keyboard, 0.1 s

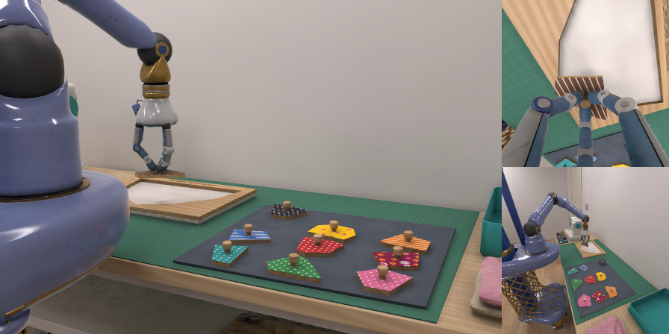R -208 245 1216, -1 100 0, 99 1 16, 10, tips 0 -13 146, 11 6 146, -12 7 146. Base. Camera 346, 0 20 98, 100 1 0

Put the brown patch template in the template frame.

> a1 f10 s1 x10
